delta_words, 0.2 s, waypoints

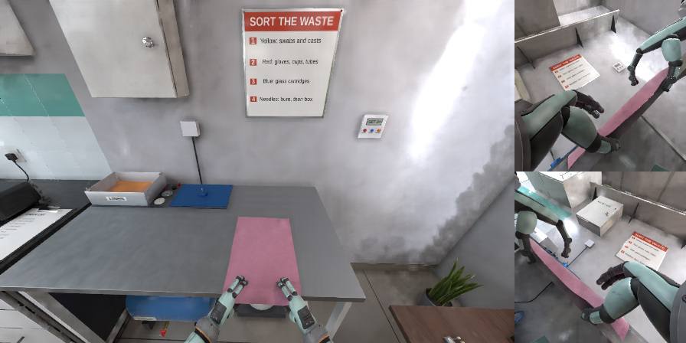R 77 595 274, -39 58 71, -21 -81 55, 47, tips 13 10 105, 18 70 105, 3 70 105. L -49 596 280, 45 58 67, -27 81 -52, 49, tips 12 -8 105, 18 -70 105, 3 -70 106. Base. Head 1 27. Camera 599, 0 50 87, 100 0 0

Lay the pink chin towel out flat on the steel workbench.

R up 10 near 5 tipaway 0 close 12t500504500i500494500m500494500 L right 1 up 11 near 6 tipaway 0 close 15t500491500i500509500m500508500 B500500500 E501500
